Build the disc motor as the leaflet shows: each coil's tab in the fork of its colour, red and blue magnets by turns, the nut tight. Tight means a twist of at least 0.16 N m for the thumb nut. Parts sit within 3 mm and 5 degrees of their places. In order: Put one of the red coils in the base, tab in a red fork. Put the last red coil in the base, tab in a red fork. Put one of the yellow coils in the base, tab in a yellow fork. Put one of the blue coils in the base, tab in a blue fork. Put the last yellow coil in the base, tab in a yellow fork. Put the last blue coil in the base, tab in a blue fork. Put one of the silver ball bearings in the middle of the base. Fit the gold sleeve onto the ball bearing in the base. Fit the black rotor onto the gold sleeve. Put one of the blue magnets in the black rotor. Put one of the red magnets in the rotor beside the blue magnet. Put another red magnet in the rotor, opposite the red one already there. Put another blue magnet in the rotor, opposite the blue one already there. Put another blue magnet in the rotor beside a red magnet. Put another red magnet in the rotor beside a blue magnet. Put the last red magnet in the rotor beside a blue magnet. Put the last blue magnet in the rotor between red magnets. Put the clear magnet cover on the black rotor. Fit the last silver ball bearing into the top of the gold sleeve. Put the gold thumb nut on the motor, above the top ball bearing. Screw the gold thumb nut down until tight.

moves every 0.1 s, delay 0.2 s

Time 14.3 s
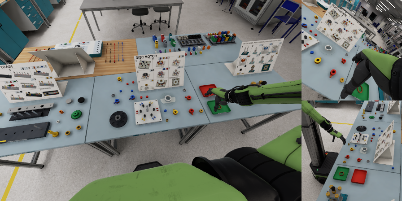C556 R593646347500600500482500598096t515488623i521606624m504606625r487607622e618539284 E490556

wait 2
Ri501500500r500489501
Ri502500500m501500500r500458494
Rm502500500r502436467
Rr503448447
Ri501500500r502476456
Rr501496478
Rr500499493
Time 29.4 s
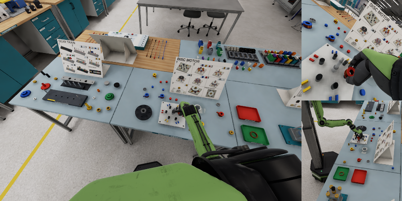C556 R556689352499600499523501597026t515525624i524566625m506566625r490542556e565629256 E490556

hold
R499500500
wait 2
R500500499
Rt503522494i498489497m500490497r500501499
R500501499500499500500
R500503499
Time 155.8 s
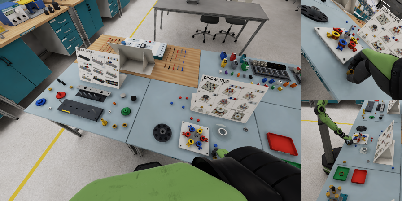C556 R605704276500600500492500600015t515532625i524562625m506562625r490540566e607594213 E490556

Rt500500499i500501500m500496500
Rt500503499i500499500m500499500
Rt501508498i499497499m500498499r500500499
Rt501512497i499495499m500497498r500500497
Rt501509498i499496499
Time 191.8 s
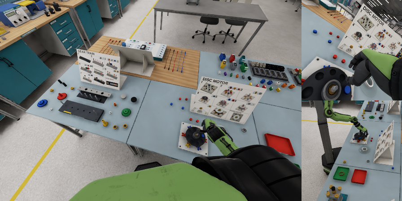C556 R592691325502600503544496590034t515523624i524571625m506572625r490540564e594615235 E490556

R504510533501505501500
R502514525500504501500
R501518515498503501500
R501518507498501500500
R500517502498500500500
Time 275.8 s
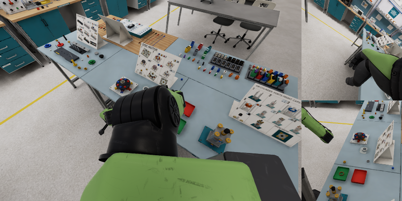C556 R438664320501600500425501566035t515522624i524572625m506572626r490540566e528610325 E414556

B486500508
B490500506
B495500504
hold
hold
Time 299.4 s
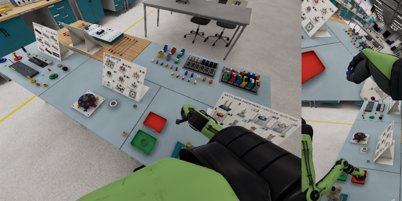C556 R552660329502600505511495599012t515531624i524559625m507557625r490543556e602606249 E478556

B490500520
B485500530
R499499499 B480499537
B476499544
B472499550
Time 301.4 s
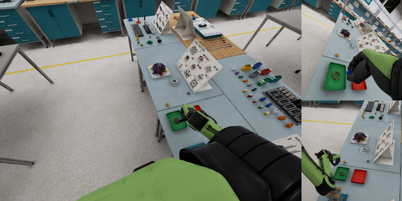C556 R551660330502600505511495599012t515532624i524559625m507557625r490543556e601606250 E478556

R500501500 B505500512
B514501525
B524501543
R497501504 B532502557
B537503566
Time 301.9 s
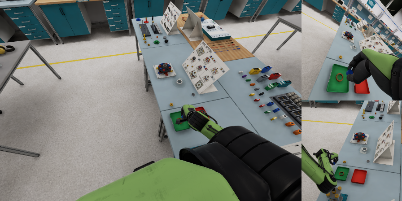C555 R551660330502600506511494599012t515532624i524559625m507557625r490543556e600606254 E478556

R497500502 B539503570
B539503566
B535503559
B528502548
R501499498 B520501532
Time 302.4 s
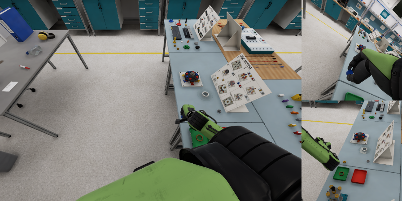C556 R551660329502600505511495599012t515532624i524559625m507557625r490543556e600606252 E478556

B510501515
R503499497
hold
R501499498
hold
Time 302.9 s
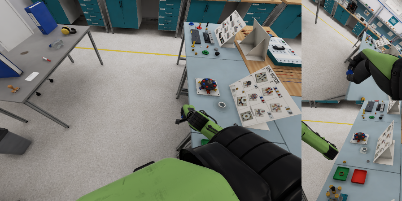C556 R552660329502600505511495599012t515532624i524559625m507557625r490543556e602606249 E478556

hold
B501500500
B504500498
B510500494
B517500490
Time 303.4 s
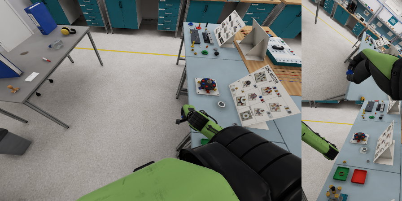C556 R552660329502600505511495599012t515532624i524559625m507557625r490543556e601606249 E478556

B523500486
B529499482
B534499479
B539499478
B545499476
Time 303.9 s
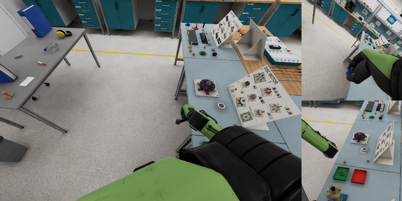C556 R552660329502600505511495599012t515532624i524559625m507557625r490543556e601606250 E478556

R500500501 B550499473
B554498470
R500501501 B558498468
B562498467
B565498466
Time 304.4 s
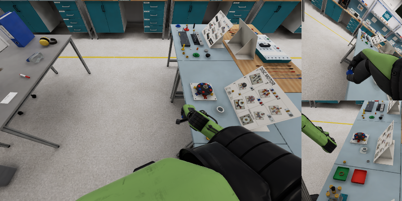C556 R552660329502600505511495599012t515532624i524559625m507557625r490543556e601605251 E478556

B568498463
B569497463
B572497461
B573497462
B573497462
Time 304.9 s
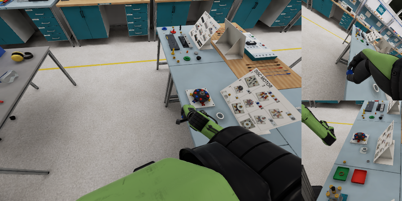C556 R552660329502600505511495599012t515532624i524559625m507557625r490543556e601605252 E478556

B573497461
B573497461
B573497462
B571497463
B569497464
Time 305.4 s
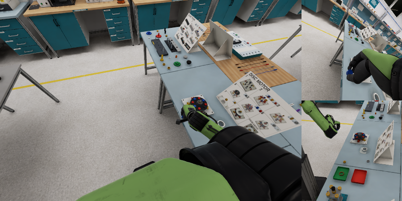C556 R552660329502600505511495599012t515532624i524559625m507557625r490543556e601605252 E478556

B566498465
B564498467
B561498467
B557498469
B552498472
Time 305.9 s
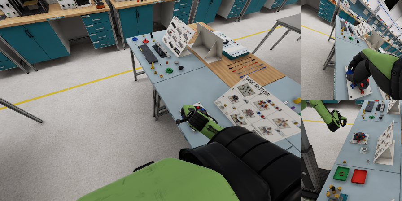C556 R552660329502600505511495599012t515532624i524559625m507557625r490543556e601605251 E478556

B548498474
B543499478
B538499481
B532499483
R499499499 B527499486
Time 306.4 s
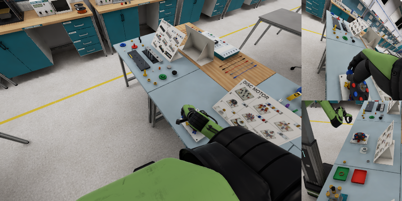C556 R552660329502600505511495599012t515532624i524559625m507557625r490543556e601605250 E478556

R500499499 B521499490
B515499493
B509499495
hold
hold
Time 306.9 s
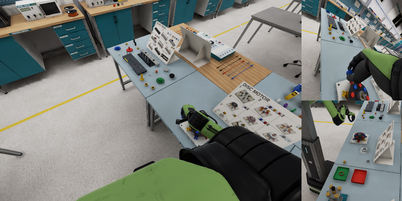C556 R552660329502600505511495599012t515532624i524559625m507557625r490543556e601606249 E478556

hold
hold
hold
hold
hold
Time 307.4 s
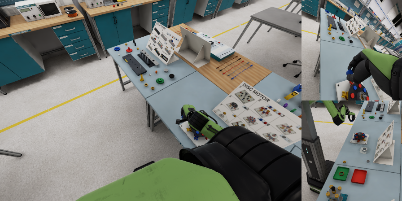C556 R552660329502600505511495599012t515532624i524559625m507557625r490543556e601606249 E478556

R503501499500502500500 B500500500
R506503498499504501500
R512507498498507501500
R517509497498510501500
R521510494497512501500
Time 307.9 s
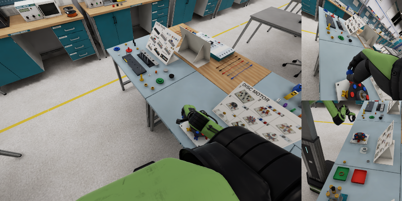C556 R554661329501600504515496599012t515532624i524559625m507557625r490543556e603604250 E478556

R525510491497514501500
R528510489497516500500
R529510489498516500500
R530510490498515499500
R530510491499515499500
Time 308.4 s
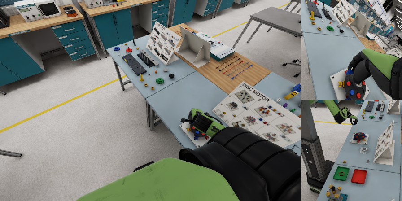C556 R567667325500600499540501592012t515532624i524559625m507557625r490543556e609597250 E478556

R530510492500515499500
R529509492500514499500
R528510493501514498500
R526510494501514499500
R523508495501512499500
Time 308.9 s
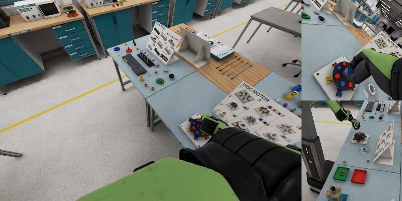C556 R583672320501600498564501577012t515532624i524559625m507557625r490543556e613591251 E478556

R521506496502510499500
R517505498502508499500
R514504498501507499500
R511503498501506499500
R509502498501505499500
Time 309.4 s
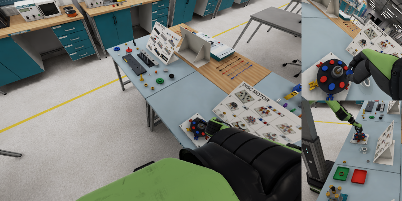C556 R595676318502600501578498563012t515532624i524559625m507557625r490543556e613589251 E478556

R506501499
R503501500500501500500
R502500500500501500500
hold
hold
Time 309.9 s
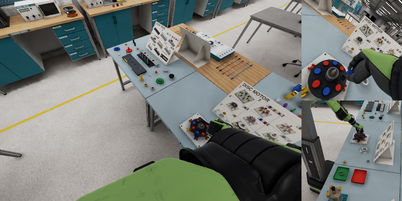C556 R598677318503600502581496558012t515532624i524559625m507557625r490543556e613589251 E478556

hold
R500500500
R500501500
R500501500500501500500
R501501500
R501501500500501500500
R501501500500501500500
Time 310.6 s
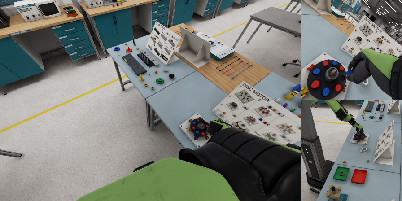C556 R599678318503600502582496557012t515532624i524559625m507557625r490543556e613589251 E478556

hold
R500501501
hold
R500500500
hold
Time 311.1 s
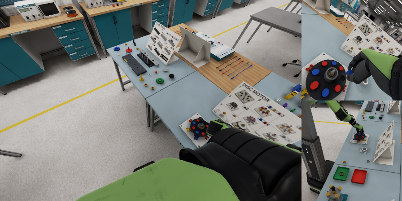C556 R599679318503600502583496556012t515532624i524559625m507557625r490543556e613590251 E478556

hold
R500500500
R500505500e500505500
R500513500e500513500
R499520500e499520500
R499522500e500523500
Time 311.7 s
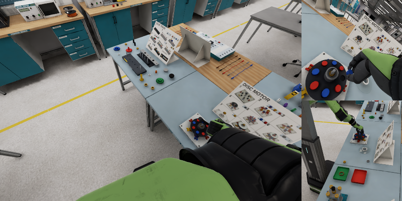C556 R600679318503600502583496556012t515532624i524559625m507557625r490543556e613590251 E478556

R500519500e501520501
R500513499e501513500
hold
hold
hold
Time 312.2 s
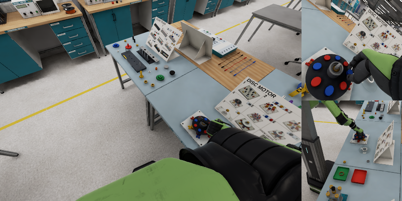C556 R599678318503600502583496556012t515532624i524559625m507557625r490543556e613590251 E478556

hold
R499500500500501500500
hold
R499500499500502500500
R500501499500503500500
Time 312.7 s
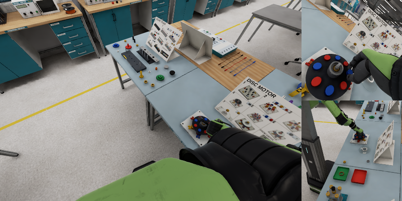C556 R599679318503600502583496556012t515532624i524559625m507557625r490543556e613591250 E478556

R500502500
R500503501500502500500
R500503501
R500502500500501500500
R500501499500501500500
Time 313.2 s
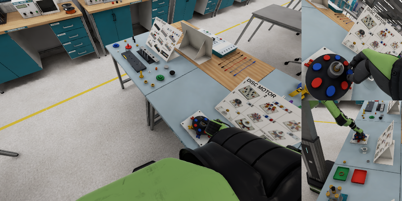C556 R599680318503600502585496552012t515532624i524559625m507557625r490543556e611593250 E478556

hold
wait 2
R499501499
hold
hold
R500500500
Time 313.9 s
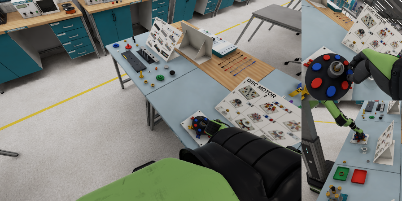C556 R599680317503600502586496551011t515532624i524559625m507557625r490543556e611594249 E478556

hold
Rt502510497i499495498m499495498
Rt501504499i500498499m500498499
Rt500499500i500501500m500501500
Rt500498500i500502500m501502500
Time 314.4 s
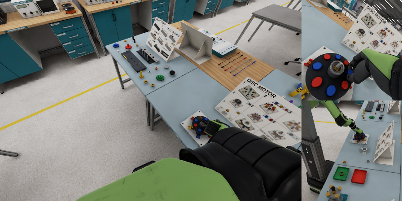C556 R599680317503600502586496551012t516532624i524560625m506557625r490543556e611594249 E478556

Rt500496500i500503500m500503500
Ri500503500m500503500
Rt500497500
hold
Rt500498500
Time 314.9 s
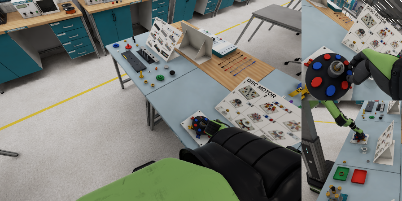C556 R599680317503600502586496551019t516528624i525564625m507561625r490543556e611594249 E478556

Rt500498500
hold
hold
hold
hold
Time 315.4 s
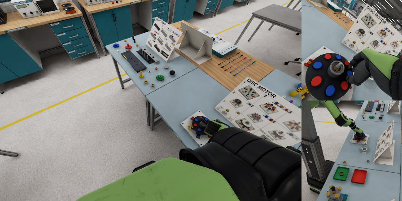C556 R599680317503600502586496551021t516527624i525564625m507562625r490543556e611594249 E478556

R500496500e500496500
R500489500e500489500
R500485500t500501500m500503500r500499503e499485500
R500488500t500502500i499500500r500498506e499488500
R500495500r500497507e499495500
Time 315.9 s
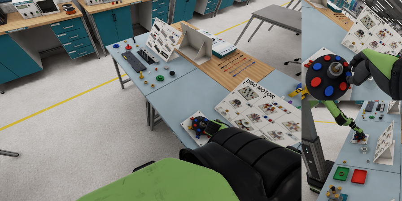C556 R599680317503600502586496551022t516527624i525564625m507562625r490543557e611593249 E478556

Rt499501500r500499506e499499500
Rr500500504
hold
Ri500501500
R500499499
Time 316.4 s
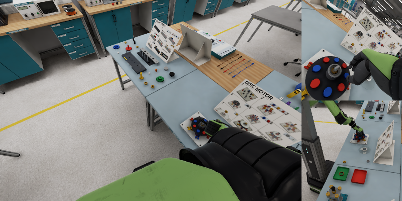C556 R599680317503600502586496551021t515528624i524564625m507565625r490541565e611593249 E478556

R503500497r500499501
R507502494500499500500
R513504490499498500500
R519507487499498500500t500494500i500507500m500507500
R524509485499499501500t500485500i500515500m500515500
R528510484t500478500i500522500m500521500
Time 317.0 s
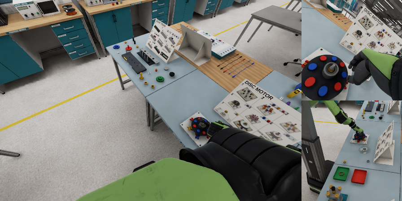C556 R603681314503600501585497553022t515528624i524565625m507565625r490540566e614588249 E478556

R530512485499501501500t500480500i500519500m500519500
R532512487500502501500
R532511488500503501500
R530509488500503501500
R525507489500503501500
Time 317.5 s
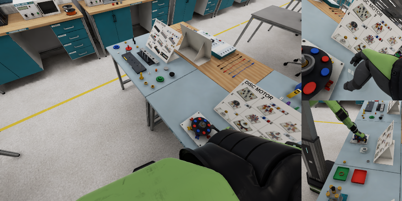C556 R619687306501600500585499552071t515504624i524590625m507589625r490540566e617582249 E478556

R521506490
R519505491500502500500
R516505493500502500500
R513506495
R510508497500501500500
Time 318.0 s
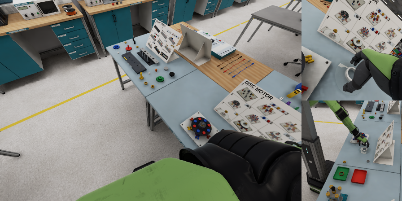C556 R632691301500600500588500548072t515503624i524590625m507590625r490540566e617581247 E478556

R507508498
R504508499500501500500
R501507500
R500506500500501500500
R500504501
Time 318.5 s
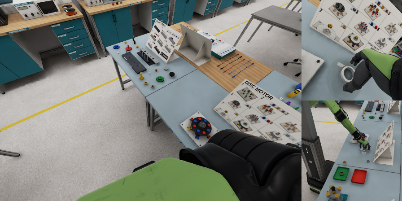C556 R636696299500600500589500546072t515503624i524590625m507590625r490540566e615586245 E478556

R501502500
hold
R500500500
hold
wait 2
R500501500t500506500i500495500m499496500
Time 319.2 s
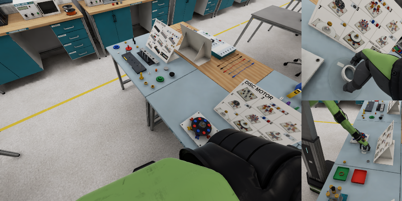C556 R636697299500600500589500546072t515503624i524590625m507590625r490540566e614588245 E478556

Rt500507500m499495500
Ri500494500m500495500
Rt500505500i500495500m500495500
Rt500505500i500495500m500495500
Rt500505500i500495500m500495500
Rt500499500i500495500m500495500
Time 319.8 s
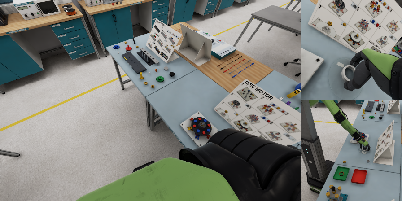C556 R636697299500600500589500546058t515510624i524583625m506584625r490540566e614588245 E478556

Ri500495500m500495500
Ri500495500m500495500
Ri500501500m500495500
Rm500495500
Rt500503500i500499500m500499500
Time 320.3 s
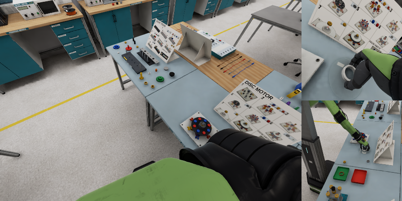C556 R636697299500600500589500546052t515510624i524577625m506577625r490540566e614588245 E478556

Rt501510500i500495500m500498500r500501499
Rt501517499i499491499m500495499r500500497
R500497500t501519498i499491499m500492498
R499493501500499500500r500500497
R495487505500498500500t501518497i499490498m500490497r500500497
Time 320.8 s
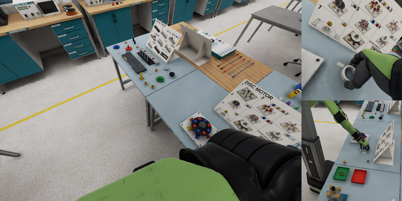C556 R636697299500600500589500546049t515512624i524576625m506576625r490540565e614588245 E478556

R491483508500497499500r500500497
R486481513500495499500r500500497
R484481517500494499500
R483481519500494498500t501519498m500491498r500501497
R483481519500494498500
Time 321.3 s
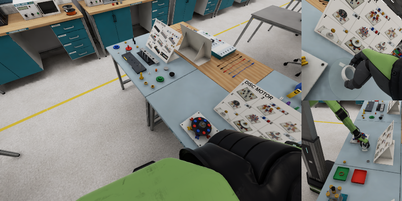C556 R632689304501600500586499551048t515512624i524575625m506575625r490540560e618579251 E478556

R483480519500494497500
R484479520501494496500r500501498
R483479520501495496500
R482479519501495495500
R481480517501494496500r500501499
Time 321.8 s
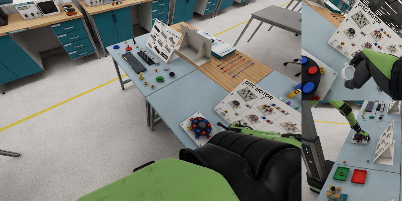C556 R623678315507600502579493560048t515512624i524575625m506575625r490542557e620571261 E478556

R479481516501494497500
R476483515500494497500
R475485515500493498500
R474488512500492501500e499498506
R473491508499491502500e499498504
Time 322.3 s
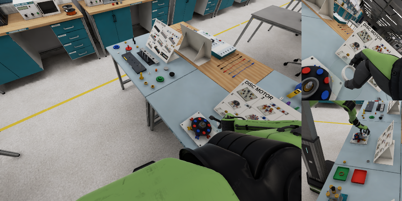C556 R612668324513599505571487569048t515512624i524575625m506575625r490543555e620567269 E478556

R471495505498490503500
R471498502498489504500
R474502500497489505500
R478506500497490505500
R484510499498491504500
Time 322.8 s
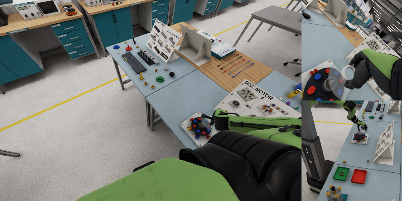C556 R597666327508600503558493581048t515512624i524575625m506575625r490543555e620568269 E478556

R489512498498493504500
R493512499499495503500
R496511500499497502500
R498510501500498501500
R498510501
